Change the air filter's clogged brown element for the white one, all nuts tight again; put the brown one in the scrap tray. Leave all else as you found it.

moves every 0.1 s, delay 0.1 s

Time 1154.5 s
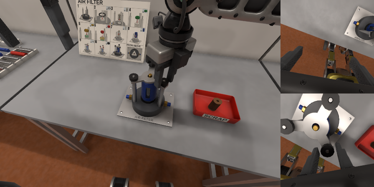C551 R518565314499600500584501554038e588515293 L449531307500600500600500491110e395478259 E505550

R500499500500500500462
hold
hold
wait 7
R499499499500514500500
R499499499500527500500
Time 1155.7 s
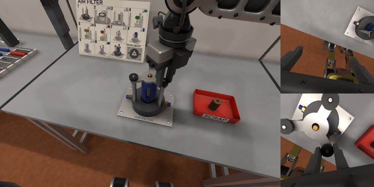C551 R518565314499600500584501554028e588514293 L449531307500600500600500491110e395478259 E505550

R499499499500532500500
R500499499499533500500e500493498
R500499499499533500500
R500499499500533500500
R500499500500533500500
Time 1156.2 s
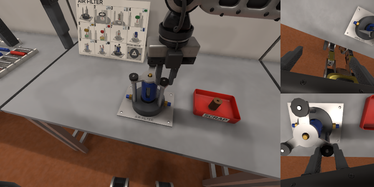C551 R518565314499600500600501495027e588512293 L449531307500600500600500491110e395478259 E505550

R500499500500533500500
R500499500500533500500
R500499500500533500500
R500499500499533500500e499492498
R500499500499532500500
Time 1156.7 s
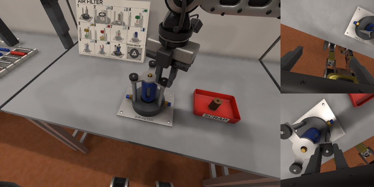C551 R518565314499600500579501438027e588510292 L449531307500600500600500491110e395478259 E505550

R500499500500532500500
R500499500500533500500
R500499500500533500500
R500499500499533500500
R500499500499533500500
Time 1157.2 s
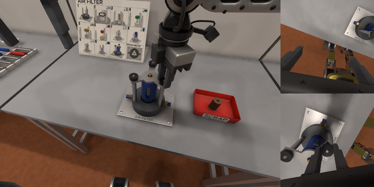C551 R518565314499600500535500406027e587507291 L449531307500600500600500491110e395478259 E505550

R500499500499533500500e498491497
R500499500499532499500
R500500500499532499500
R500500499499533500500
R500500499499533500500
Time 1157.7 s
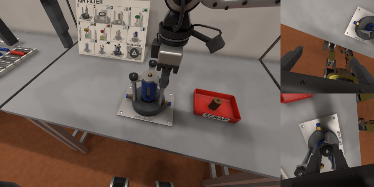C550 R520564316499600500476500403027e589503293 L452530309500600500600500492110e398478261 E505550

R500500499499533500500
R500500500499530500500
R500500500499519500500
hold
hold
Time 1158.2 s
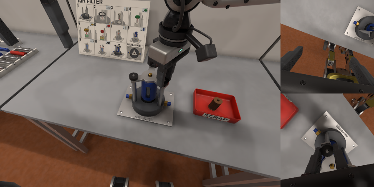C550 R520564316499600500429500429027e588500292 L452530309500600500600500492110e398478261 E505550

hold
R500500499499505500500
R500499500499510500500
R500499499499512500500
R500499499499511500500
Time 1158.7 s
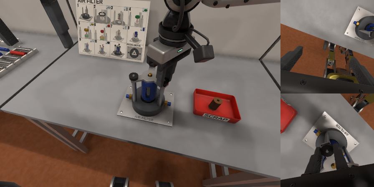C550 R521564316500600500423500436027e588500292 L452530309500600500600500492110e398478261 E505550

R500499499499511501500
R500499499499512501500e500495498
R500499499499512501500
R500499499499512500500
R500499499499512500500
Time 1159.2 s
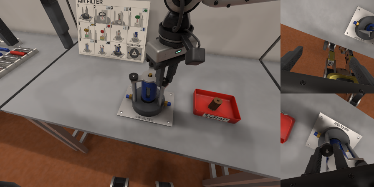C551 R518565314499600500412500453027e585498289 L449531307500600500600500491110e395478259 E505550

R500500499499511500500
R500500499499511501500
R500500499499512501500
R500500499499512501500
R500500500499511501500
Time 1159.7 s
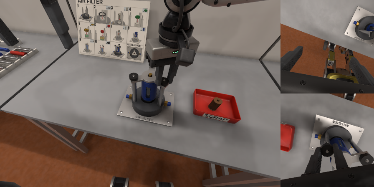C551 R518565314500600500403500475027e585497288 L449531307500600500600500491110e395478259 E505550

R500500500499511500500
R500500499499512500500
R500500499500512501500
R500500499500511500500
R500500499499511500500
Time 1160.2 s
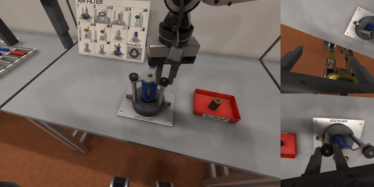C551 R518565314499600500400499497027e585496288 L449531307500600500600500491110e395478259 E505550

R499500499499512500500
R499500499499512500500
R499500499499511500500
R499499499500511500500
R499499499500512500500
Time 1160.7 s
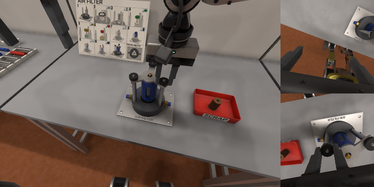C551 R518565314500600500402500518027e584495288 L449531307500600500600500491110e395478259 E505550

R499500499500512500500
R499500499499511500500e498495498
R499500499499511500500
R499500499500512500500
R499499499500512500500
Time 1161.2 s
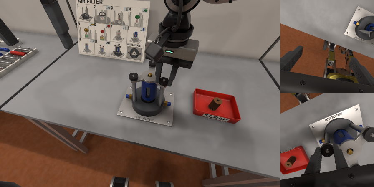C551 R518564314499600500407499537027e583493287 L449531307500600500600500491110e395478259 E505550

R499499499500511500500
R499499499499511500500
R499499499499511500500
R499499499500512500500
R499499500500512500500
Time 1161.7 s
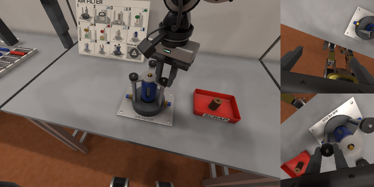C550 R521564316499600500419500558027e585491288 L452530309500600500600500492110e398478261 E505550

R499499499500511500500
R499499499500511500500
R499499499500512500500
R499499500500512500500
R499499500499511500500
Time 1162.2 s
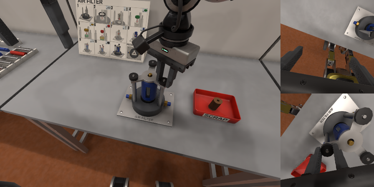C550 R521564316499600500433500575027e584490288 L452530309500600500600500492110e398478261 E505550

R499499500499511500500
R499499500500512500500
R499499499500512500500
R499499499500512500500
R499499500500512500500
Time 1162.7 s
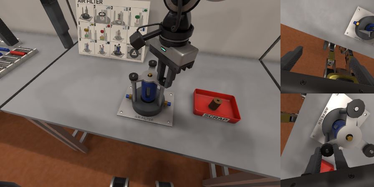C550 R521564316499600500450500587027e584488287 L452530309500600500600500492110e398478261 E505550

R499498500499512500500
R499498500499512500500
R499498500500512500500
R499498500500512500500
R499498500500510500500
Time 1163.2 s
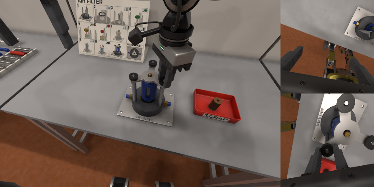C550 R521564316499600500469500595027e583487286 L452530309500600500600500492110e398478261 E505550

R499498500500507500500
R499498500500505500500
R499498500500505500500
R499498500500506500500
R499498500500506500500
